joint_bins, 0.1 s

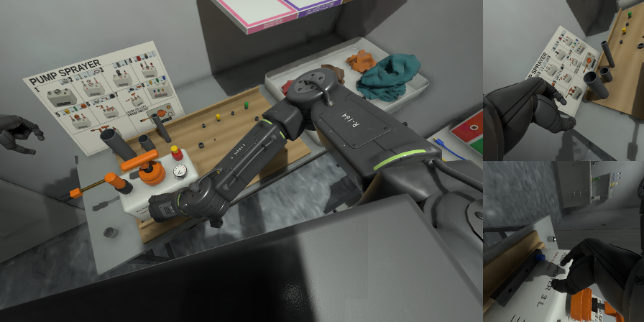R joints 74 10 -117 122 7 -50 26, 318 142 158, 59 20 -78, -30 96 2, 17, tips 12 19 104, 13 60 105, 6 36 62, -8 33 55, -18 33 49. L joints 37 78 -36 100 82 -56 -2, 513 413 272, 0 0 -100, -95 31 0, 16, tips 13 -19 105, 13 -60 105, 5 -36 62, -8 -34 55, -18 -32 50. Torso joints 849. Base. Head -15 61. Camera 116 -13 681, 46 -13 -88, -26 -97 0

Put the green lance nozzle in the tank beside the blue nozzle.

129 145 127 138 122 125 129 54 128 128 128 128 128 128 128 128 128 128 128 128 128 128 128 128 128 128 128 128 128 128 51 128 128 128 128 128 128 128 128 128 128 128 128 128 128 128 128 128 128 128 128 128
